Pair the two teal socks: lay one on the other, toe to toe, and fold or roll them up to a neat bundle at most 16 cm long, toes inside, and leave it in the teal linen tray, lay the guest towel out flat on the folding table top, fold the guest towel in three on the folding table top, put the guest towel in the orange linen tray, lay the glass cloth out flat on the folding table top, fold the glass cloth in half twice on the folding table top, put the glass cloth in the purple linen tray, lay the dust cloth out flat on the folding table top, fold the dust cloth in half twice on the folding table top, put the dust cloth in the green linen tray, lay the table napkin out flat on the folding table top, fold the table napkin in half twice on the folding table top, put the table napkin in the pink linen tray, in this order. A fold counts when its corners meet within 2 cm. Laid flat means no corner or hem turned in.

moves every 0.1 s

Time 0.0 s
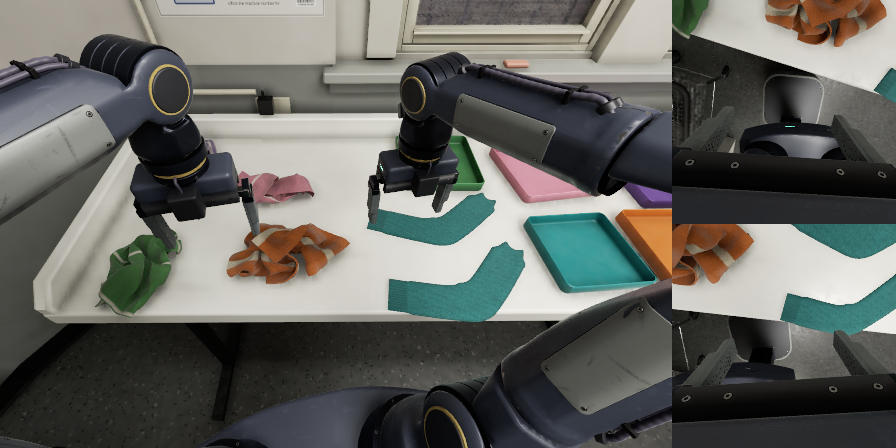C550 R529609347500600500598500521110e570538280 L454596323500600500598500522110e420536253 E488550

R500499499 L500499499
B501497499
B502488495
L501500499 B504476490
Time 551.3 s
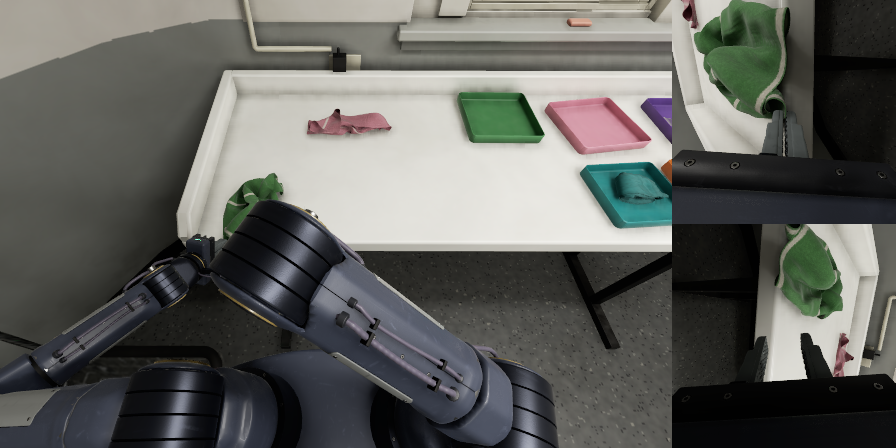C556 R466676348472557577482418554037e487566284 L423688361517560578488580442002e368635254 E500556

L501499499500500500497
L501499499
hold
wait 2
R503499500500500499500
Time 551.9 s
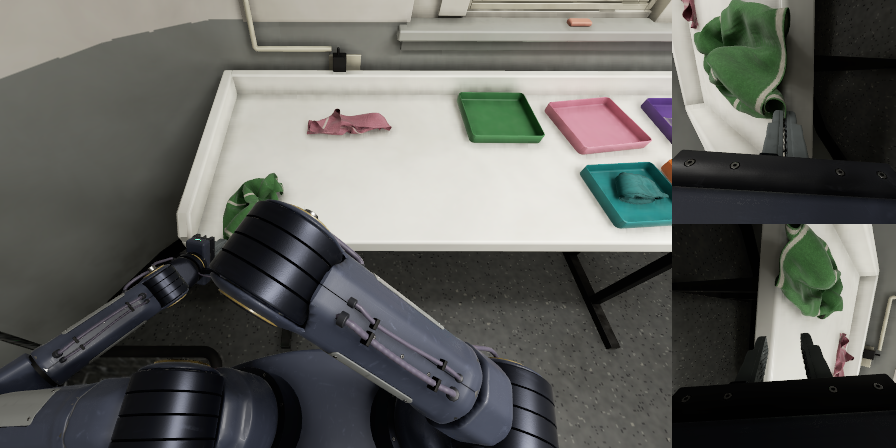C556 R466676348472557577481418554037e487566284 L423688361517560578488580442002e368635254 E500556

R506500500500501498500
R511501501499502496500
R518503502497502494500e505496503
R524503502495503492500e509493507
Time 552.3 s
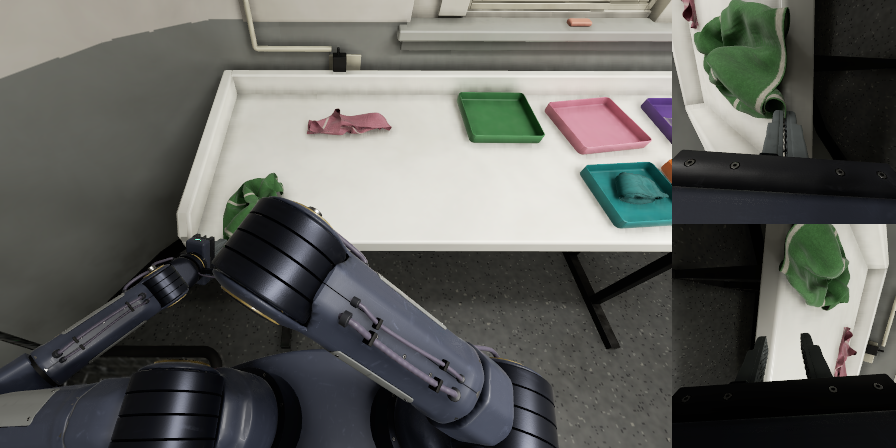C556 R471677349478561576477421557037e488565284 L423688361517560578488580442002e368635254 E500556

R529505501494503490500e510492508
R533505499492504488500e511491508
R536507497490504488500e513490508
R537507494487503488500e515489509
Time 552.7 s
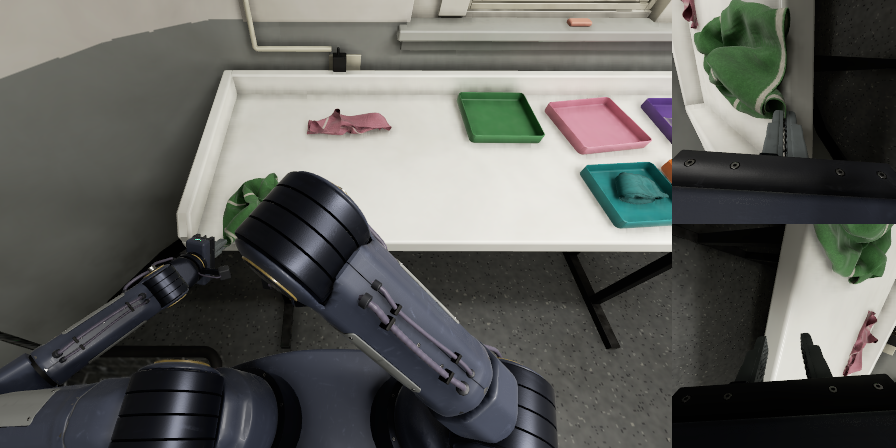C556 R485679349493573568468433568037e493562288 L423688361517560578488580442002e368635254 E500556

R538508489485502489500e517488510
R536507485483500491500e519487510
R533506481482499494500e521487509
R529505478480497497500e523487509
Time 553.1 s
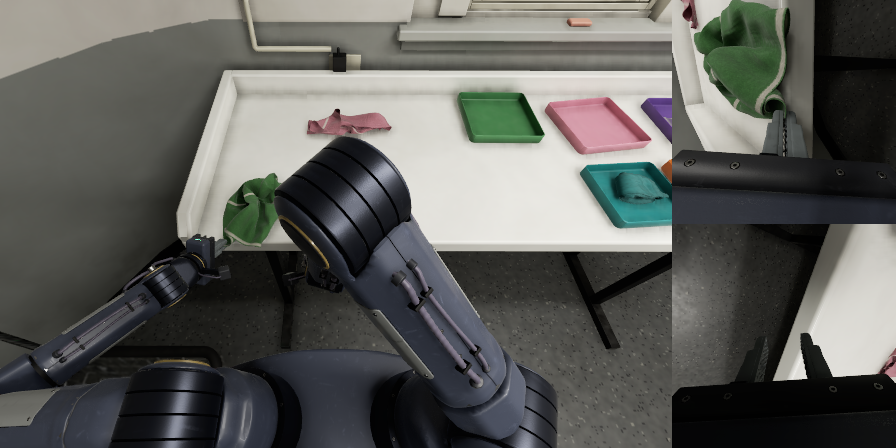C556 R499682342502588548461456581037e501556292 L423688361517560578488580442002e368635254 E500556

R523503475480496500500e524487509
R515500476482494505500
R507496477483492510500e525488507
R501492480486491513500e524489504
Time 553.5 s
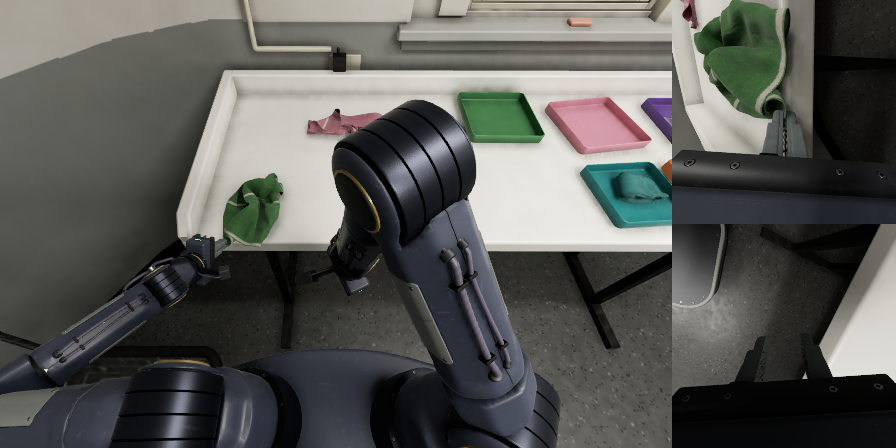C556 R503682333490597524456474586037e513551297 L423688361517560578488580442002e367635253 E500556

R495486485490491517500e525489503
R491481491495490520500e528489504
R489476499501491522500e529490503
R489471507506492522500e529491502
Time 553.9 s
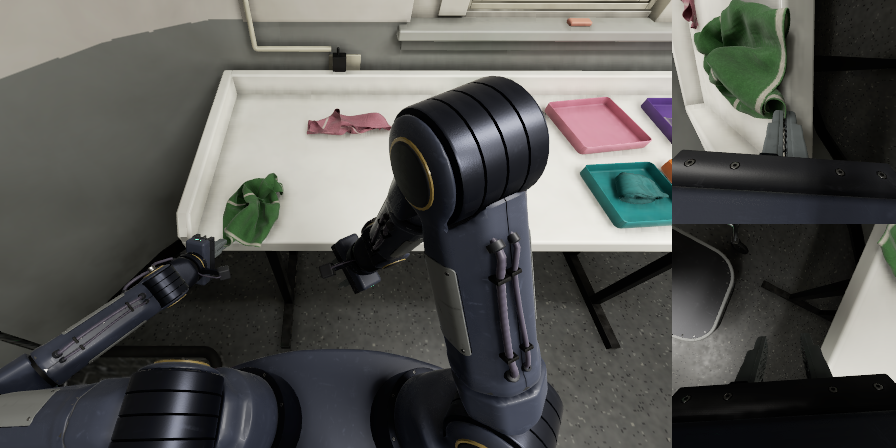C556 R499673331461590517454465582037e524546298 L423688361517560578488580442002e367635253 E500556

R490466513511493522500
R494463519515495521500
R499460523519497519500
R504459526521499516500
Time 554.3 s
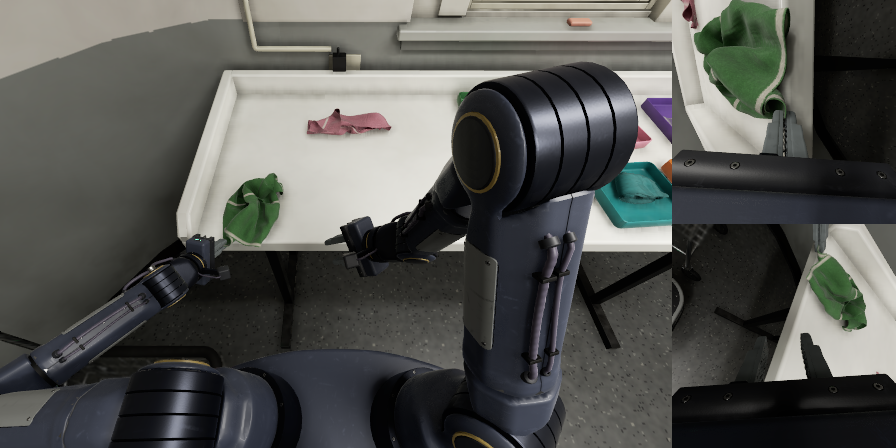C556 R497657340436570532464436567037e536542297 L423688361517560578488580442002e367635253 E500556

R509460527523502513500e523494497
R514461527523503510500e522495497
R518463525523504507500e519496496
R520466522522505505500e516497496
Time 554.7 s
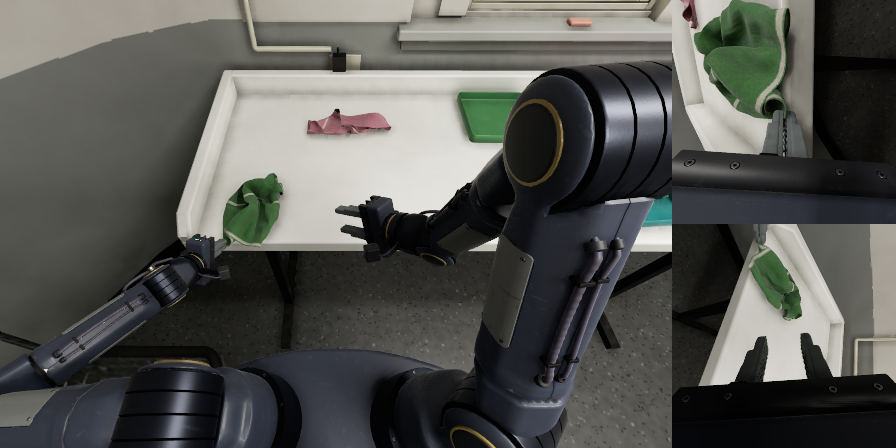C556 R503642351430547554476413544037e545540295 L423688361517560578488580442002e367635253 E500556

R520470519519506503500e513497496
R519474516516506502500e511498496
R517479512514506501500e509498497
R514484508511505501500
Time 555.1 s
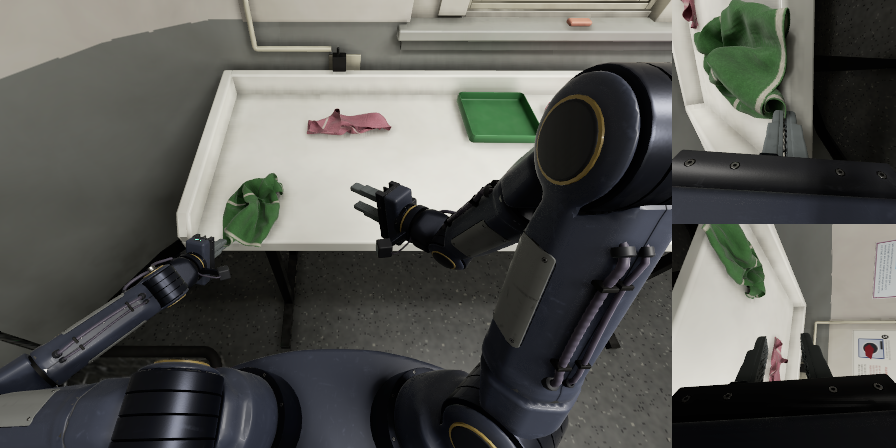C556 R510632357434531569481405525037e550539293 L422688361517560578488580442002e367635253 E500556

R510489505507503500500
R506494502
R503497500501501500500
hold
